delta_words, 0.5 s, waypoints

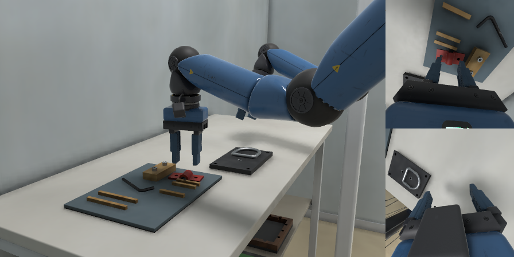R 178 226 1189, -36 89 -29, -25 20 95, 94. L -17 260 825, 0 100 0, -95 0 32, 40. Camera 1159, 0 22 98, 100 0 0

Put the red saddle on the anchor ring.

L down 5 near 1 close 4
